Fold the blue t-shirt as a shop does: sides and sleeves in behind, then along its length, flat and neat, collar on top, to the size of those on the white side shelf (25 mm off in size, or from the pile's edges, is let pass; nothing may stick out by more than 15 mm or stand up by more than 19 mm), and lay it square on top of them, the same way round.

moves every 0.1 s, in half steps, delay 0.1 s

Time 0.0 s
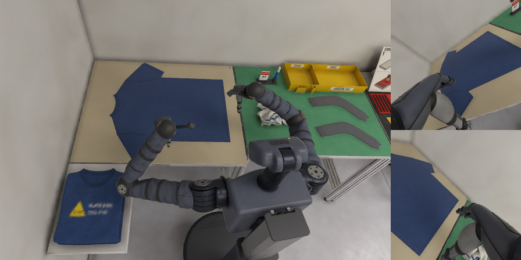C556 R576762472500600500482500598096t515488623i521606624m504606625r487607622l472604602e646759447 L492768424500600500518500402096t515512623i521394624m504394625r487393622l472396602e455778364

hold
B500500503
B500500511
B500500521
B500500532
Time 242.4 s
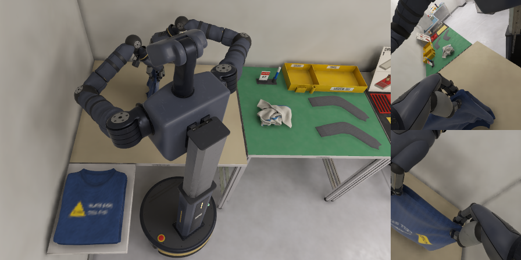C556 R472756546488599500401488498004t516539623i522559626m505558625r487553622l473554609e578714526 L473755498491600500400491498004t516460622i521440625m504441625r487444623l472444609e407729442

R492472498499500496500 L489474498501500497500
R491472497499500496500 L491472497499500496500
R489470495501500497500 L492472496499500496500
R489470495502500496500 L492472498501500497500
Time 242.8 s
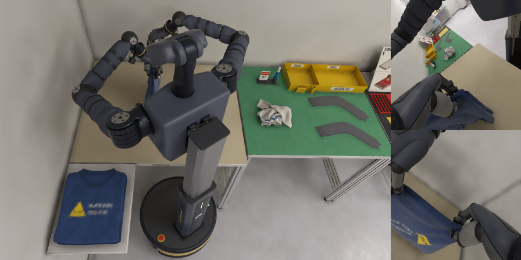C556 R470750546491600499400491498004t516539623i522559626m505558625r487553622l473554609e574712527 L470750497494600500400494498004t516460622i521440625m504441625r487444623l472444609e405727441

R491470497501500494500 L495470496501500497500
R489470498499498496500 L498470497499498496500
R489470495499494496500 L499470498499496496500
R490470492501492497500 L499472496501492497500
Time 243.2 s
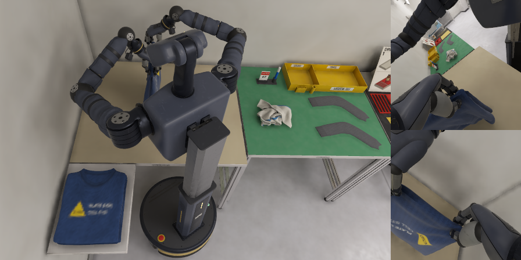C556 R468743545495600500400495497004t516539623i522559626m505558625r487553622l473554609e569709529 L469742497497600500400497497004t516460622i521440625m504441625r487444623l472444609e404725441

R490470490501492497500 L503472491501492497500
R492470488501492497500 L505472489501492494500
R493472486501490497500 L505472487501490494500
R491474484501490497500e488480504 L505474487501490497500
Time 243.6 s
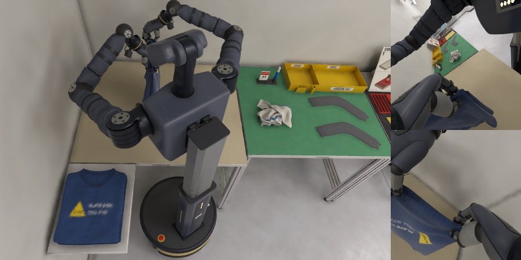C556 R466737543497600500400497491004t516539623i522558626m505558625r487553622l473554609e567707530 L470737495499600500400500492004t516460622i521440625m504441625r487444623l472444609e403723441

R494476485501492497500e488480504 L507476485501492497500
R494476485501494497500 L509478484501494497500
R494480485499494498500 L510478486501494497500
R495480486499494498500 L509480489501494497500
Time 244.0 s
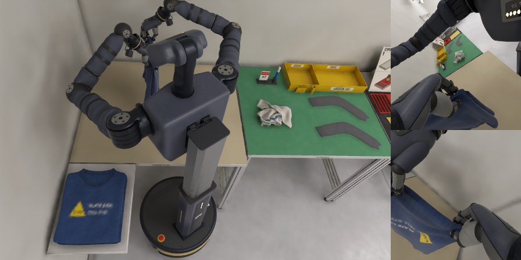C556 R465732540499600500401499485004t516539623i522558626m505558625r487553622l473554609e564704531 L471732492502600501401502485004t516460622i521440625m504441625r487444623l472444609e401722440

R496482488501494497500 L509484489499494498500
R498486489 L508486490499494498500
R498492494500498500500
L501496497
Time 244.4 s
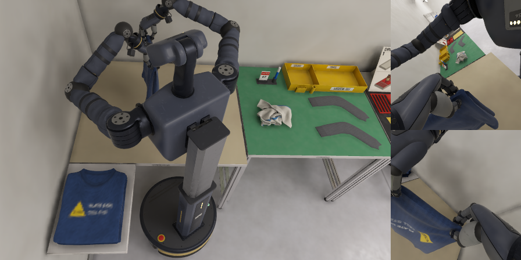C556 R464728537500600500402500481004t517539623i522558626m505558625r487553622l473554609e562702531 L473728490503600501402503481004t515460622i521440625m504441625r487444623l472444609e401721439

hold
L500500500
hold
hold
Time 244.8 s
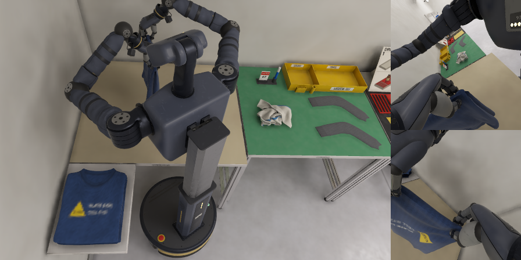C556 R464728537500600500402500481004t517539623i522558626m505558625r487553622l473554609e561702531 L474728490503600501402503480004t515460622i521440625m504441625r487444623l472444609e401721439

hold
hold
Lm500505498
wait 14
B498500500
B491500500
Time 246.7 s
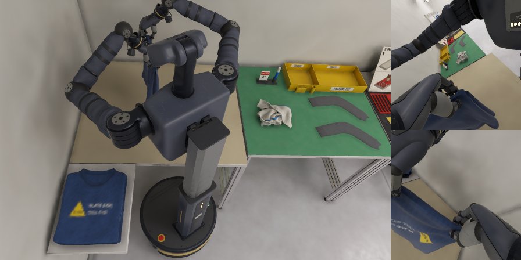C556 R464728537500600500402500481004t517539623i522558626m505558625r487553622l473554609e561702531 L474728490503600501402503480004t515460622i521440625m504441625r487444623l472444609e401721439

B479500500
B467500500
B456500499
B448500499
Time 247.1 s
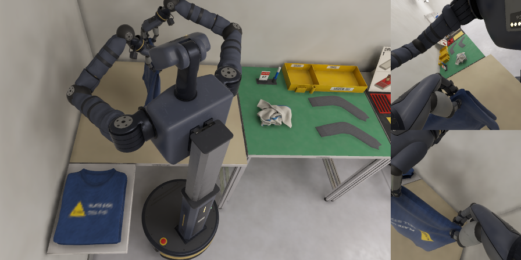C556 R468729532500600499402500481004t517539623i522558626m505558625r487553622l473554609e566702524 L477728484504600500402504480004t515460622i521440625m504441625r487444623l472444609e406721432

B442500500
B438500500
B437500499
B439500499
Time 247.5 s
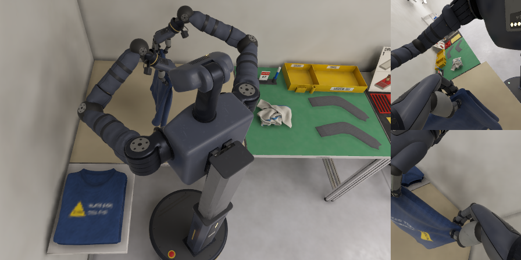C556 R484728510500600500402500481004t517539623i522558626m505558625r487553622l473554609e582702504 L494728462503600501402503480004t515460622i521440625m504441625r487444623l472444609e421721412

B444500499
B451500500
B459500500
B470500500
